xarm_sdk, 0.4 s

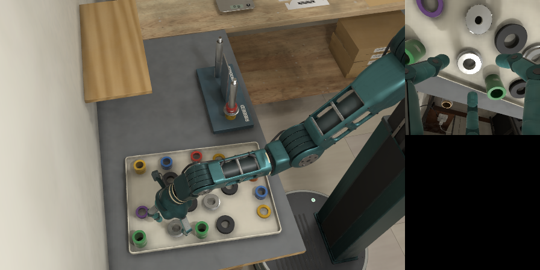R 627 58 73, 0 -1 -100, -100 10 0, 76, tips 0 -47 152, 41 23 152, -40 23 152. Base. Camera 645 484 1124, -12 -55 -83, -98 19 2
arm.set_servo_cartesian([626.8, 58.1, 73.1, 179.8, -0.5, -95.6])
arm.set_gripper_position(440)
arm.move_thumb(0.0, -46.6, 152.0)
arm.move_index(40.6, 23.5, 152.4)
arm.move_middle(-39.9, 23.0, 151.9)
base.move(0.0, 0.0, 0.0)

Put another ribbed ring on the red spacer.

arm.set_servo_cartesian([627.6, 68.0, 71.2, 180.1, -0.1, -94.4])
arm.set_gripper_position(441)
arm.move_thumb(0.0, -46.3, 151.8)
arm.move_index(40.4, 23.2, 152.4)
arm.move_middle(-40.3, 23.0, 152.0)
